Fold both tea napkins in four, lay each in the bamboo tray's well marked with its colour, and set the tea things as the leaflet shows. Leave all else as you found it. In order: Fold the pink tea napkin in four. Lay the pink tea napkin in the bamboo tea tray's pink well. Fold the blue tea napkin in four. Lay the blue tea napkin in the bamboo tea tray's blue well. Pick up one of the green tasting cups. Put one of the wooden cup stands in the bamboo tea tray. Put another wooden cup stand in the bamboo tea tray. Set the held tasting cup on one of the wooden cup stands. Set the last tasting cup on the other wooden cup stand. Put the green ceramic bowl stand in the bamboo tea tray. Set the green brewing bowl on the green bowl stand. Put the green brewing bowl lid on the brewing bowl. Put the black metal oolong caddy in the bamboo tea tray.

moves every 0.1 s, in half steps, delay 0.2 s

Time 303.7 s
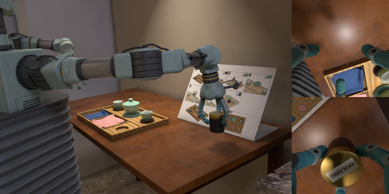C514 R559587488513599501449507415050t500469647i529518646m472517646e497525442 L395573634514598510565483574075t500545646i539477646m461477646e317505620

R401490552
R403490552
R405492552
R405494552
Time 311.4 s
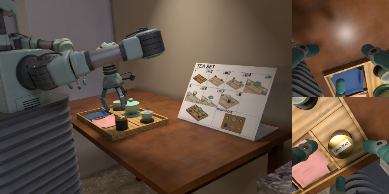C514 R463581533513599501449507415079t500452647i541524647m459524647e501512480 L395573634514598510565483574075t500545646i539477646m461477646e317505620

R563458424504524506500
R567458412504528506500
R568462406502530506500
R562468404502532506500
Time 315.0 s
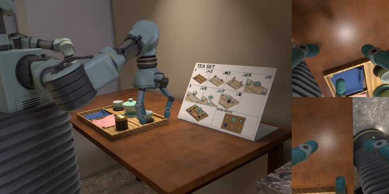C514 R499565445500600500400500502080t500452647i541524647m459524647e455529394 L395573634514598510565483574075t500545646i539477646m461477646e317505620

hold
hold
hold
hold
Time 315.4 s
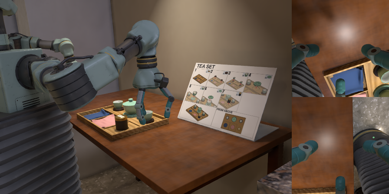C514 R499565445500600500400500502080t500452647i541524647m459524647e455529394 L395573634514598510565483574075t500545646i539477646m461477646e317505620

done
